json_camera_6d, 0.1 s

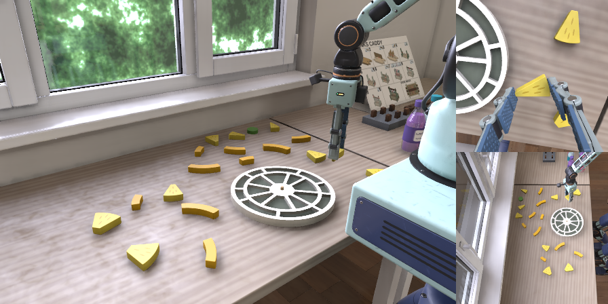R 284 -14 920, 1 91 41, 47 -37 80, 53. Base. Camera 466, 0 -91 -42
{"arm": {"position": [0.284, -0.014, 0.920], "rotation": [-0.881, -0.191, 0.432, 0.472, -0.368, 0.801], "gripper": 0.053}, "base": [0.000, 0.000, 0.000]}

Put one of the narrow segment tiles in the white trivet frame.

{"arm": {"position": [0.276, -0.011, 0.911], "rotation": [-0.797, -0.247, 0.552, 0.604, -0.333, 0.724], "gripper": 0.047}, "base": [0.000, 0.000, 0.000]}
